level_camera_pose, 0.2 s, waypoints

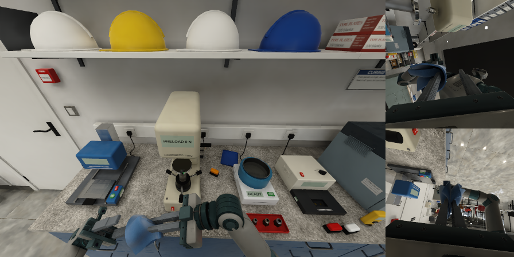R -130 508 173, -90 44 2, -3 0 -100, 12. L -221 495 172, 82 -58 -2, -58 -82 2, 60. Camera 1659, 0 56 83, 100 0 0
R468627293410544502497500400012 L445624293582442498442418502060

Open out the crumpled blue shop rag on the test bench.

R467627293410544502497500400009
